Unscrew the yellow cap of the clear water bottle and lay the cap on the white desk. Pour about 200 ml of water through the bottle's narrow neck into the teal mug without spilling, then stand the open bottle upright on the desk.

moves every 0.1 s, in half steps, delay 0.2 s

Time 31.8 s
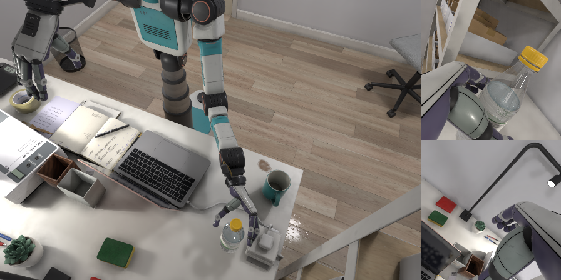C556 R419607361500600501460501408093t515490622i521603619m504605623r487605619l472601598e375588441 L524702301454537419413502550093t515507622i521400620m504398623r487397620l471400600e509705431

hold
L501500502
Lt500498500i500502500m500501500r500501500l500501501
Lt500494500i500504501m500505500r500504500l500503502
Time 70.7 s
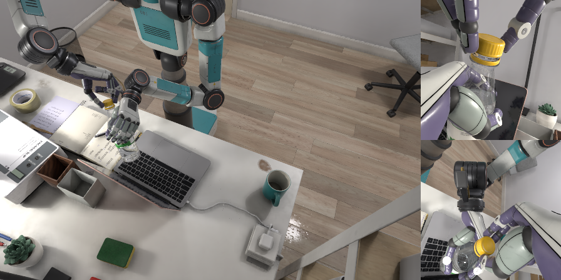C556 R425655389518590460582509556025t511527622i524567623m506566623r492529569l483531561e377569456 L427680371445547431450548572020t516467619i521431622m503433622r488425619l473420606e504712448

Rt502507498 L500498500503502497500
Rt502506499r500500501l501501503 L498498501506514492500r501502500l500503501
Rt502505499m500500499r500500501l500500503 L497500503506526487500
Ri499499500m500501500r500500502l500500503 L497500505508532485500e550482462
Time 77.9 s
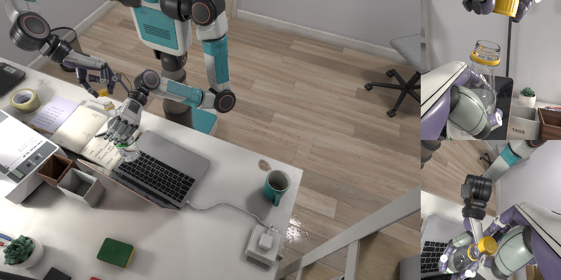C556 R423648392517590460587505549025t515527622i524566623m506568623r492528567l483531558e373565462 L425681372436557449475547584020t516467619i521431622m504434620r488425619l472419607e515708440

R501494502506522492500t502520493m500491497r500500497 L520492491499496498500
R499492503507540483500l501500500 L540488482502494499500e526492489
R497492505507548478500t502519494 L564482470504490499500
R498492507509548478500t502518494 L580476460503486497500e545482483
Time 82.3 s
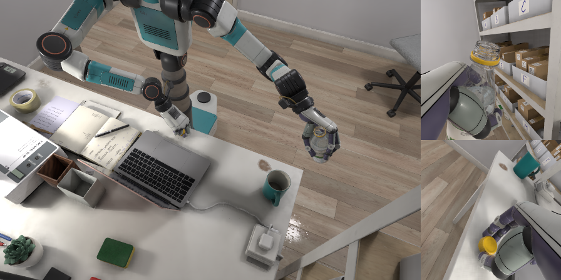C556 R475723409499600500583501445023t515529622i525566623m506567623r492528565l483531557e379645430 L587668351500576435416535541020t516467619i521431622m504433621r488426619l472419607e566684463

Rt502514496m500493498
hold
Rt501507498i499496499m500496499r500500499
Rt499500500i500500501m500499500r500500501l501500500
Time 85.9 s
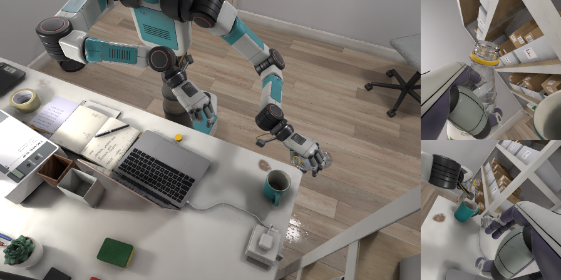C556 R499667382519597482569474433042t515519622i523576623m506576623r491532578l482532570e391628424 L589697352540580455439560552020t517467619i521431622m504433621r488426619l472419607e564686468

R548430448489512485500 L505520503512500479500e504494494
R550432447489512485500e554460498 L505514503511500482500
R548430443489512485500 L503508503508500487500t504464481i499516496m501511497r500505500l500503500
R542440450489510487500e551472502 L501502504506500492500
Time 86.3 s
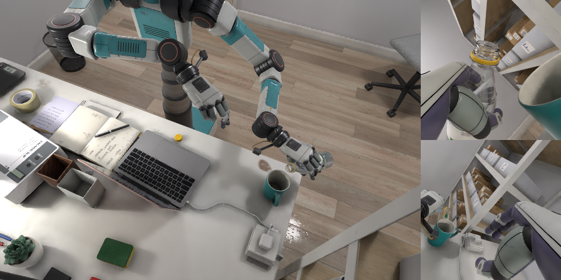C556 R510652370528592473559461429042t515519622i523576623m506577623r491532578l482532570e401624423 L590703353552576461449564557020t517467619i521431622m504433621r487426619l472420607e564686468

R533456461492508490500 L501500502
R521472476494504494500 Lt503466482r501506499
R509486490497502497500
hold
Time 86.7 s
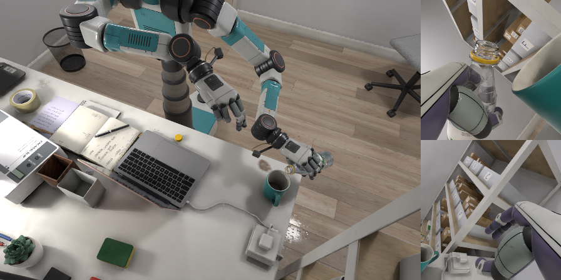C556 R519640359533588465551452428042t515519622i523576623m506577623r491532578l482532570e413617423 L591704353556574463452565559016t518466618i520435621m505436621r487427619l472421607e565687467

hold
hold
R499498503
hold
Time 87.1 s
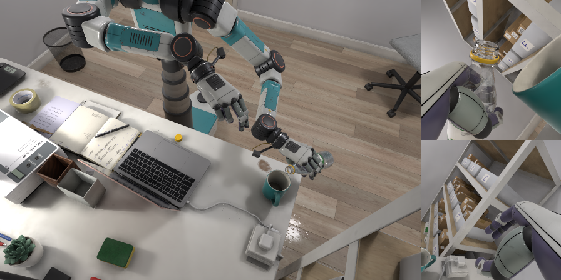C556 R520640358534587464550451429042t515519622i523576623m506577623r491532578l482532570e414616423 L590704353556574463452565559016t519466618i520435621m505436621r488428619l472421607e565687467

hold
R498498501
hold
hold
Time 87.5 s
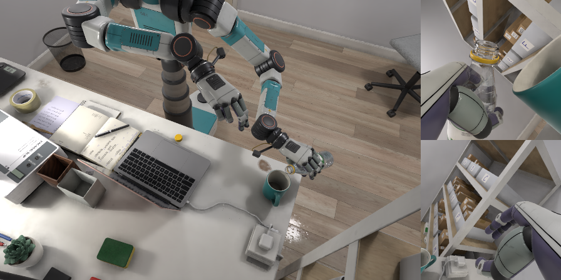C556 R520639359534587464550451429042t515519622i523576623m506577623r491532578l482532570e414616423 L590704353556574463452565559016t519466618i520435621m505436621r488428619l472421607e565687467

hold
L502496499510502486500
L503494497517504475500e513476489
L502492499516504478500
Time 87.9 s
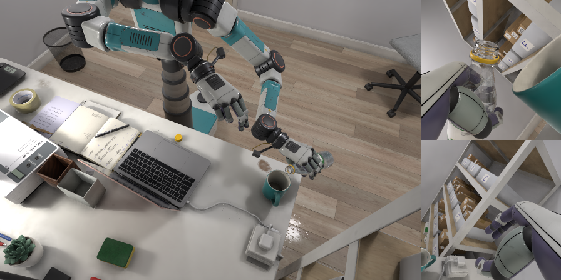C556 R519639359534587464550451429042t515519622i523576623m506577623r491532578l482532570e414616423 L591704353557574463453565559016t519466618i520435621m505436621r488428619l472421607e565687467

L503488503511502484500
L501488504508500487500
L500486500506500487500
R499498503 L499490503506500492500
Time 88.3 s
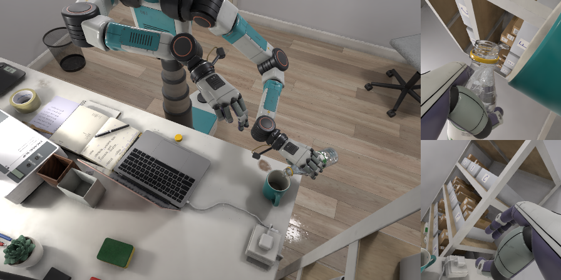C556 R519640359534587464550451429042t515519622i523576623m506577623r491532578l482532570e414616423 L591702352567568469465566567016t519466618i520435621m505436621r488428619l472421607e567683465

L499494503503500495500
L499496503501500497500
L500496500501500497500
hold
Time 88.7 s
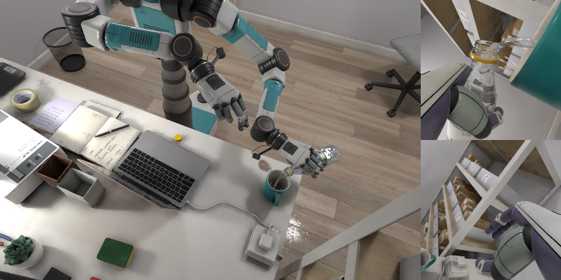C556 R519639359534587464550451429042t515519622i523576623m506577623r491532578l482532570e414616423 L591701353571564470469566568016t519466618i520435621m505436621r488428619l472421607e568682465

L500496500501500497500
hold
L499494503502500499500
L499494503504500499500
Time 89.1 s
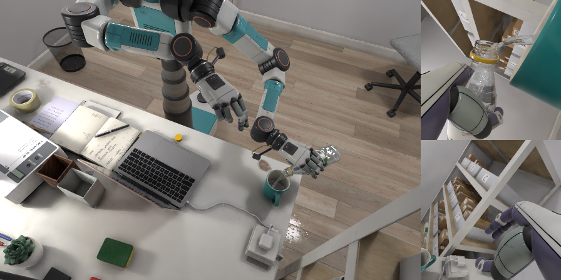C556 R519639359534587464550451429042t515519622i523576623m506577623r491532578l482532570e414616423 L592700352572563471469566569016t519466618i520435621m505436621r488428619l472421607e568682464

L498494501503500497500
hold
hold
L501496502501500497500
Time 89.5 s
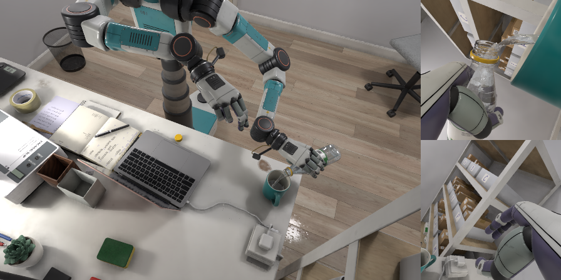C556 R519639359534587464550451429042t515519622i523576623m506577623r491532578l482532570e414616423 L591700352572563472470565569016t519466618i520435621m505436621r488428619l472421607e568681464

L499494503
L499494503501500497500
hold
hold
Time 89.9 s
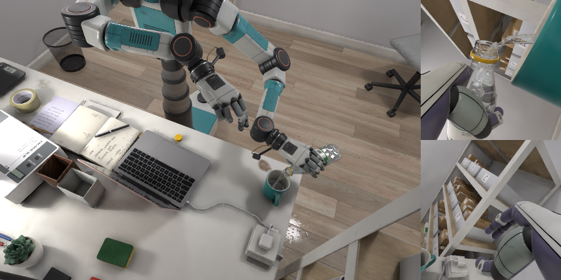C556 R519639359534587464550451429042t515519622i523576623m506577623r491532578l482532570e414616423 L591699353573562472471566570016t519466618i520435621m505436621r488428619l472421607e568681464

L500496500501500497500
L499496503
L499496503
L499496503502500499500
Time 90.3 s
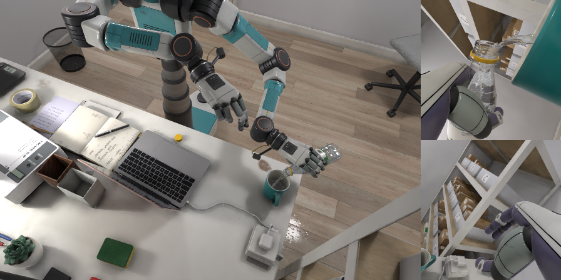C556 R519639359534587464550451429042t515519622i523576623m506577623r491532578l482532570e414616423 L592699353574562472472566570016t519466618i520435621m505436621r488428619l472421607e568681464

L500496500503500497500
L500496500
hold
hold
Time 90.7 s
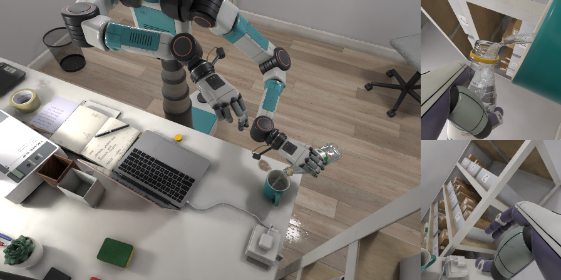C556 R519639359534587464550451429042t515519622i523576623m506577623r491532578l482532570e414616423 L592699353574561473473565571016t519466618i520435621m505436621r488428619l472421607e568681464

hold
hold
hold
hold
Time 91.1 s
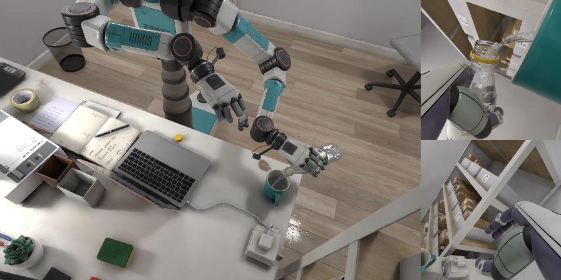C556 R519639359534587464550451429042t515519622i523576623m506577623r491532578l482532570e414616423 L592699353575561473473565571016t519466618i520435621m505436621r488428619l472421607e568681464

hold
hold
hold
hold
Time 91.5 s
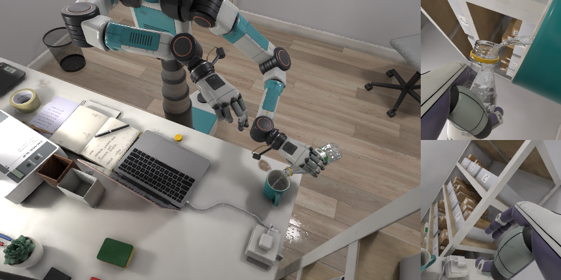C556 R519639359534587464550451429042t515519622i523576623m506577623r491532578l482532570e414616423 L592699353575561473473565571016t519466618i520435621m505436621r488428619l472421607e568681464

hold
L499494503501500497500
L499492503503500495500
L500494500e507492496
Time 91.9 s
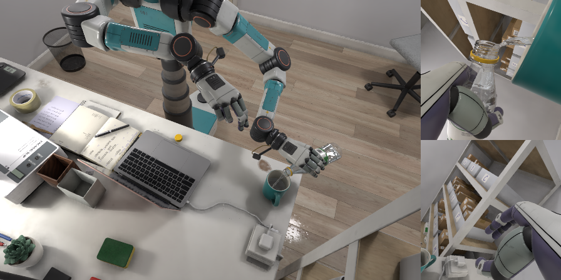C556 R519639359534587464550451429042t515519622i523576623m506577623r491532578l482532570e414616423 L592699353575561473473565571016t519466618i520435621m505436621r488428619l472421607e568681464

hold
L500498500502500499500
L499496503
L499496503501500497500
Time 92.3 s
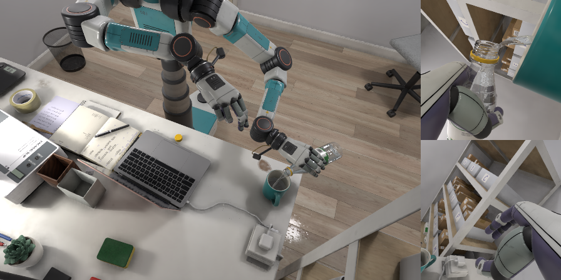C556 R519640359534587464550451429042t515519622i523576623m506577623r491532578l482532570e414616423 L592698353576559473474565571016t519466618i520435621m505436621r488428619l472421607e569680464

hold
hold
hold
hold
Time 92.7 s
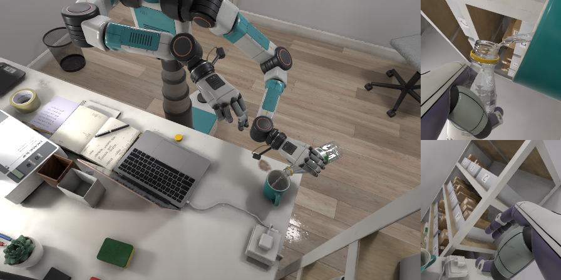C556 R519639359534587464550451429042t515519622i523576623m506577623r491532578l482532570e414616423 L592698353576559474475565572016t519466618i520435621m505436621r488428619l472421607e569680464

L499496503501500497500
hold
L500498500
L500498500
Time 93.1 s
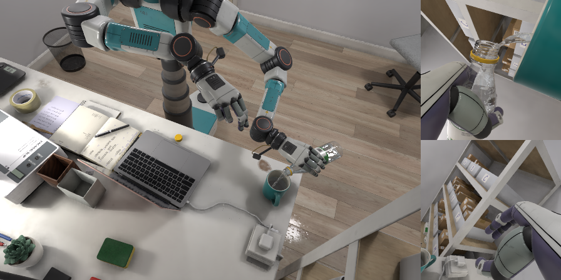C556 R519639359534587464550451429042t515519622i523576623m506577623r491532578l482532570e414616423 L592698353577558474475565572016t519466618i520435621m505436621r488428619l472421607e569680464

L500496500502500499500
hold
hold
hold
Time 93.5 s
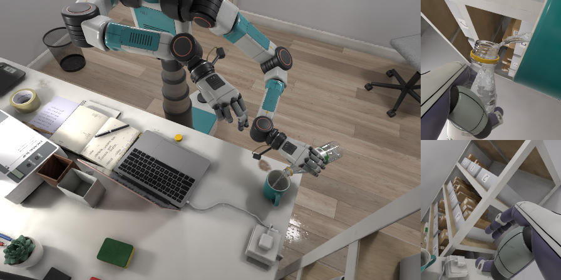C556 R519639359534587464550451429042t515519622i523576623m506577623r491532578l482532570e414616423 L592698353577558474476565572016t519466618i520435621m505436621r488428619l472421607e569679463

L498496501501500497500
hold
hold
hold
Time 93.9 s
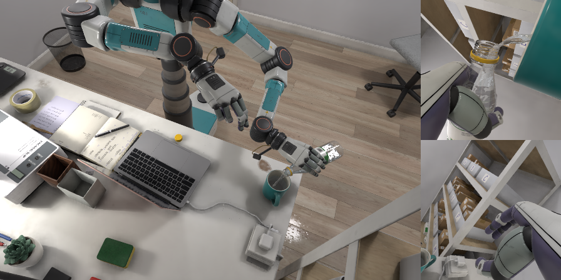C556 R519639359534587464550451429042t515519622i523576623m506577623r491532578l482532570e414616423 L592697353578557474476565572016t519466618i520435621m505436621r488428619l472421607e569679463

hold
L498506501495500510500
L496514501489500523500
L496520501484500529500
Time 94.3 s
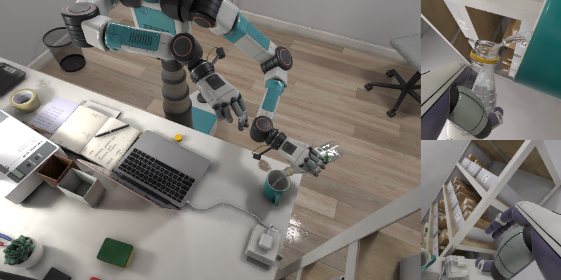C556 R519639359534587464550451429042t515519622i523576623m506577623r491532578l482532570e414616423 L591698353577558474476565572016t519466618i520435621m505436621r488428619l472421607e569679463

L496518499483500531500
L493506498484500533500e491512510
L490490497484500533500
L490478497484500533500
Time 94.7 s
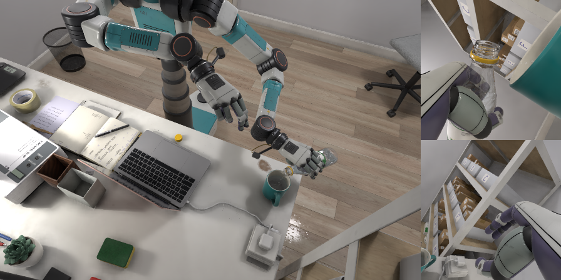C556 R519639359534587464550451429042t515519622i523576623m506577623r491532578l482532570e414616423 L591703352562571466460565564016t519466618i520435621m505436621r488428619l472421607e566684466

L492468494484500533500e497502505
L494454496484500533500
L493442498483500531500e506494504
L496438499483500531500
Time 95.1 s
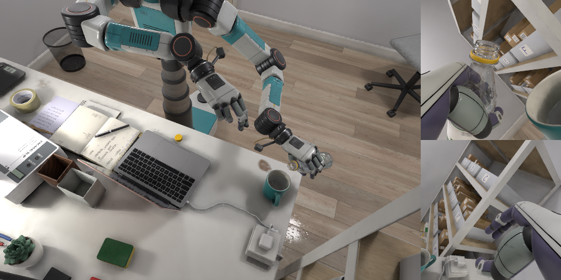C556 R519639359534587464550451429042t515519622i523576623m506577623r491532578l482532570e414616423 L589698351542580457443560556015t519466618i520435621m505436621r488428619l472421607e565685468

L497436499483500531500
L498436501484500533500e505494496
L496436501484500533500
L490440501484502533500
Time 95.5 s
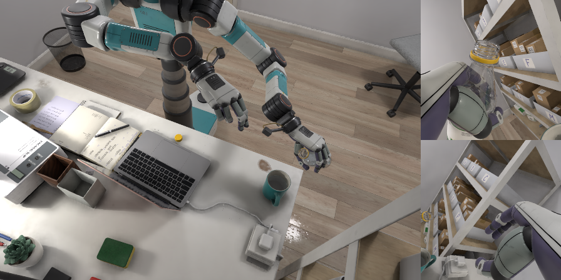C556 R519640359534587464550451429042t515519622i523576623m506577623r491532578l482532570e414616423 L588686351521581446429551549015t519466618i520435621m505436621r488428619l472421607e566684468

L484448503487504530500e501498496
L489470504493504517500
L494488502
hold
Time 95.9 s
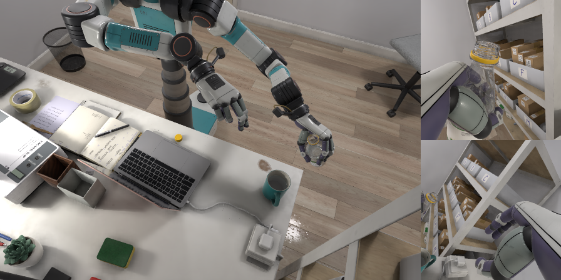C556 R519639359534587464550451429042t515519622i523576623m506577623r491532578l482532570e414616423 L585675351501578437419538545015t519466618i520435621m505436621r488428619l472421607e566684467

L500498500
hold
hold
L501498502
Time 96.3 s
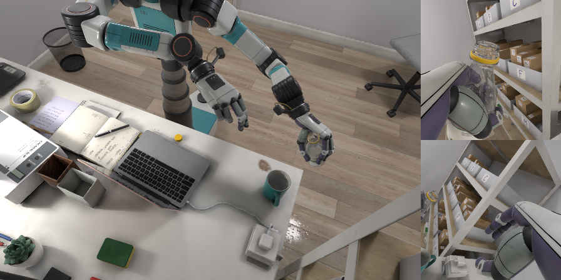C556 R519639359534587464550451429042t515519622i523576623m506577623r491532578l482532570e414616423 L585675351500578437419537546015t519466618i520435621m505436621r488428619l472421607e566684467

hold
L501498502
L501498502500500500500
hold
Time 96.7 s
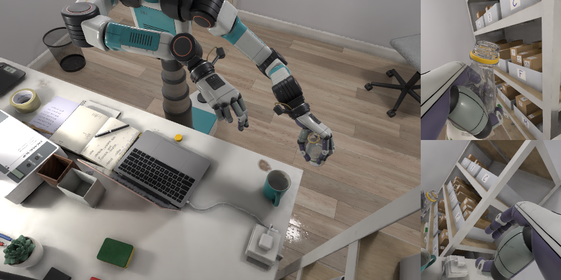C556 R519639359534587464550451429042t515519622i523576623m506577623r491532578l482532570e414616423 L585675351500578437419537546015t519466618i520435621m505436621r488428619l472421607e566684467

hold
hold
hold
hold
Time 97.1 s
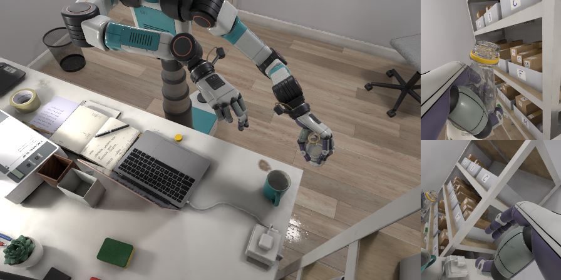C556 R519639359534587464550451429042t515519622i523576623m506577623r491532578l482532570e414616423 L585675351500577437419537546015t519466618i520435621m505436621r488428619l472421607e566684467

L468492511498510511500
L433486521495522523500e496506525
L418486526495528523500
L414492527497530522500
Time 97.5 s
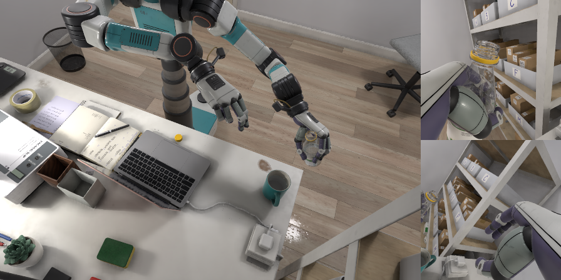C556 R519640359534587464550451429042t515519622i523576623m506577623r491532578l482532570e414616423 L580674352491576436420533550015t518466618i520435621m505436621r488428619l472421607e565684468

L412494526497530522500e495504529
L410494526497530522500
L410492528497532522500
L410496528497532522500
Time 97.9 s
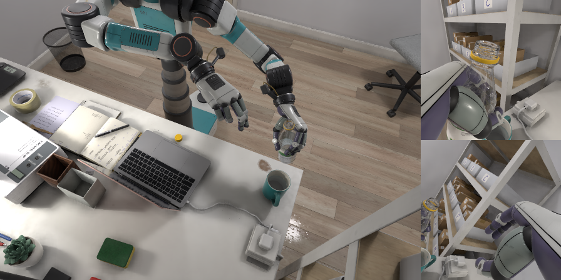C556 R519640359534587464550451429042t515519622i523576623m506577623r491532578l482532570e414616423 L559673357465571439428521566015t518466618i520435621m505437621r488428619l472421607e564686474

L412512526497530522500e486510528
L419532521496528520500
L448556514498518513500
L477574506500510506500
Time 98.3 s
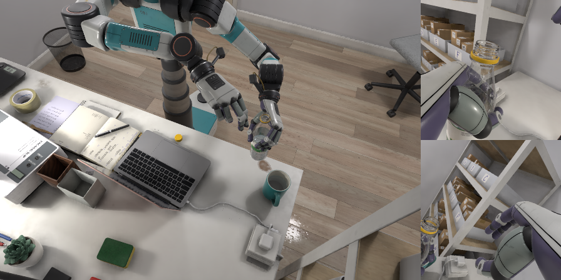C556 R519639359534587464550451429042t515519622i523576623m506577623r491532578l482532570e414616423 L539675363440561448442512580015t518466618i520435621m505437621r488428619l472421607e561688480

L492566501
L498546501
L501524502
hold
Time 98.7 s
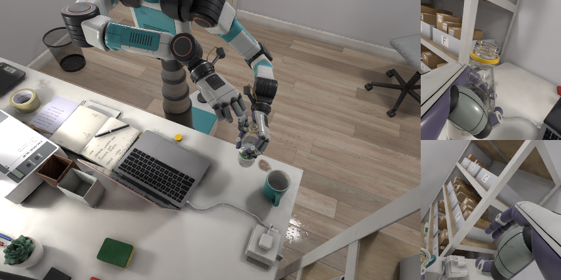C556 R519639359534587464550451429042t515519622i523576623m506577623r491532578l482532570e414616423 L533689364434558452447510584015t518466618i520435621m505437621r488428619l472421607e556692486

hold
hold
L501518502501498502500
L503538501
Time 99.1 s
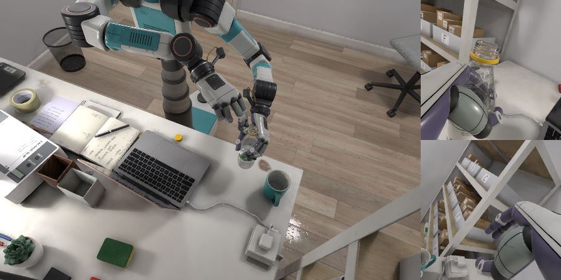C556 R519639359534587464550451429042t515519622i523576623m506577623r491532578l482532570e414616423 L533691364434558452447510584015t518466618i520435621m505437621r488428619l472421607e555693487

L503536501501498502500
L501526502
L501516502
L501508502
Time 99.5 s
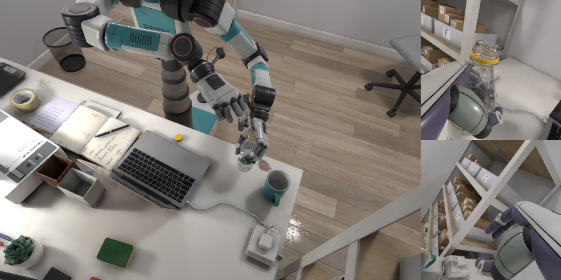C556 R519639359534587464550451429042t515519622i523576623m506577623r491532578l482532570e414616423 L533698364434557451446509584015t518466618i520435621m505437621r488428619l472421607e552694489

hold
L500502500t502473488i500509498m500506498r500504499
L500500500t500490497i500503500m500502500r500501500l500501500
Lt500501500i500499500m500499500r500499500l500499500
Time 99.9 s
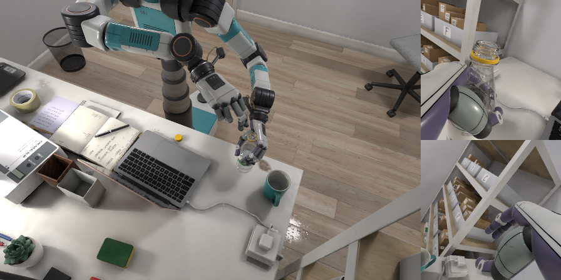C556 R519639359534587464550451429042t515519622i523576623m506577623r491532578l482532570e414616423 L533700364434557451446509583015t518466618i520435621m505437621r488428619l472421607e551694490

hold
Li500499500m500499500r500499500l500499500
Lt500498499m500499500r500499500l500498500
Lt500500499i500497501m500497500r500497500l500496499
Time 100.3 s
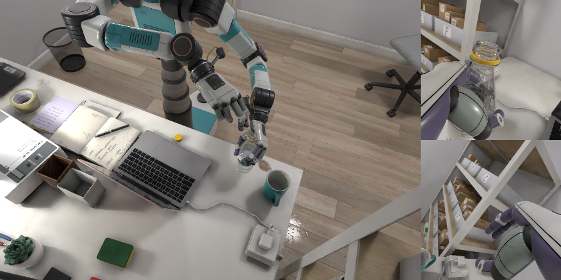C556 R519639359534587464550451429042t515519622i523576623m506577623r491532578l482532570e414616423 L533700364434557451446509583021t518470619i520433621m505435621r488427619l471420607e551694490

Lt499508501i500490501m500490500r500493500l501494498
Lt498516502i500481501m500485501r500490500l501492498
Lt497522502i500477500m499483501r500488500l501491497
Lt498519501m499485501r500488500l500492497
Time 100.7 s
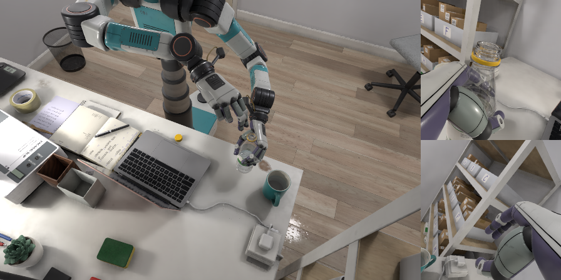C556 R519639359534587464550451429042t515519622i523576623m506577623r491532578l482532570e414616423 L533700364434557451446509583031t518474619i520427622m505429621r488422619l472415606e551694490

Lt499514501i501488499m499487501r500489500l500492497
Lt500510501i501492498m500488501r500491500l500492496
Lt500510501i501491497m500488500r500488500l500492496
Lt500509500i500492498m500489500r500489500
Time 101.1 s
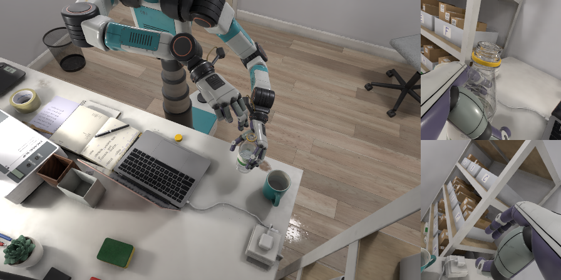C556 R519639359534587464550451429042t515519622i523576623m506577623r491532578l482532570e414616423 L533700364434557451446509584073t515496621i521405622m504411623r488408619l472405602e551694490

Lr500493500
Li500498500r500499500
Li500501500r500501500
Lt500501500
